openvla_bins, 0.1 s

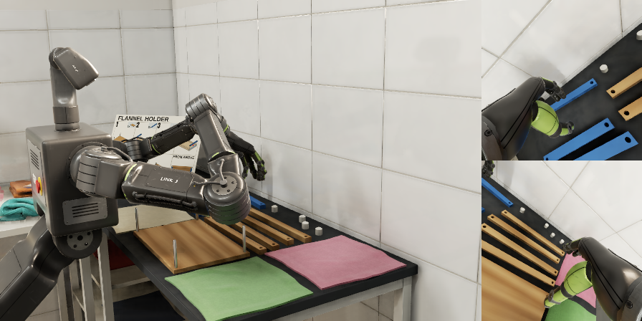R -8 48 1463, 3 98 21, 87 -13 47, 96, tips 15 -12 123, 21 106 124, 4 106 125, -13 107 122, -28 104 102. L -24 59 1862, 2 98 21, -90 11 -42, 50, tips 15 -14 124, 23 -77 125, 6 -81 125, -10 -40 66, -22 -39 60. Base. Camera 549, -3 -98 -21

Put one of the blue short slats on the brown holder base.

128 128 128 128 128 128 255 128 128 128 128 128 128 128 128 128 128 128 128 128 128 128 135 130 136 128 129 129 119 128 129 128 128 129 128 128 129 128 128 128 128 128 128 128 128 128 128
